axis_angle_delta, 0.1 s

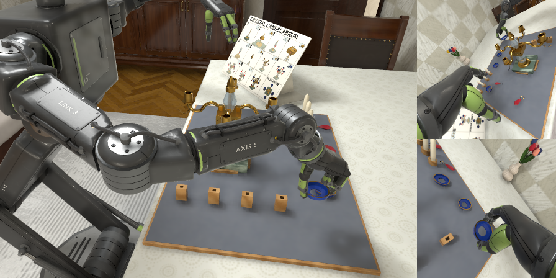R 669 -156 122, 1 0 -100, 89 46 1, 48, tips 15 15 124, 24 79 125, 6 77 125, -11 43 56, -22 42 51. L 378 364 298, 13 -11 -98, -76 63 -18, 96, tips 15 12 123, 24 -106 124, 6 -106 126, -10 -40 66, -22 -39 60. Base. Camera 503 -746 616, -12 83 -54, 99 15 1

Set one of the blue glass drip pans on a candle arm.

right position: -2.1 0.5 2.6; rotation: -0.06 0.16 0.99 3.6; gripper: 3.3; thumb: 0.1 1.5 -0.2; index: -0.1 -0.9 -0.1; middle: 0.0 -0.7 -0.1; ring: 0.0 0.0 0.0; little: 0.1 -0.1 0.0
left position: 0.0 0.0 0.0; thumb: 0.0 0.0 0.0; index: 0.0 0.0 0.0; middle: 0.0 0.0 0.0; little: 0.0 0.0 0.0
base: 0.0 0.0 0.0
